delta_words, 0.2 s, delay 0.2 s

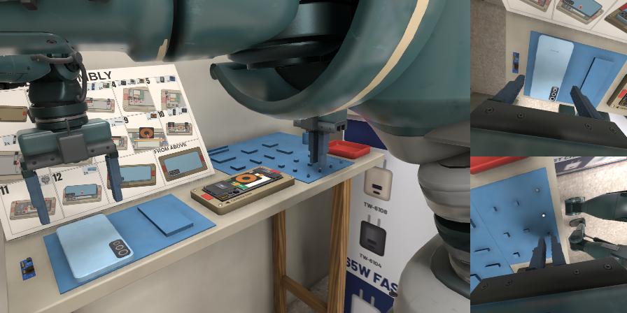R 178 236 664, 0 100 0, 61 0 -79, 12. L -244 197 414, 0 100 0, 80 0 61, 92. Base. Camera 271, -2 31 95, 100 6 0

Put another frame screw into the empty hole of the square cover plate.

R right 9 down 8 away 5 L right 0
